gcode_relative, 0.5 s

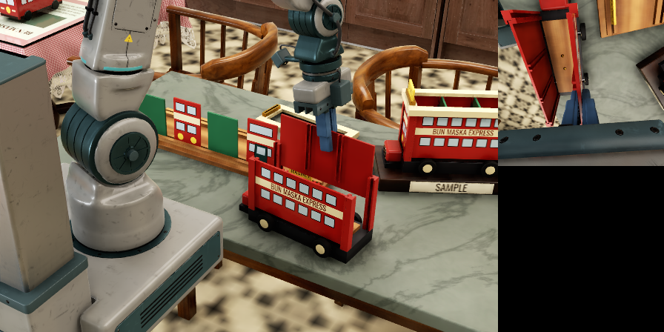R 363 -220 165, -2 -18 -98, 99 -13 0, 3. Base. Camera -647 -652 774, 74 43 -52, 51 -86 1

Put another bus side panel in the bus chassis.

G91 G1 X0.1 Y0.4 Z-50.5 A0.0 B0.0 C0.0 S0.4
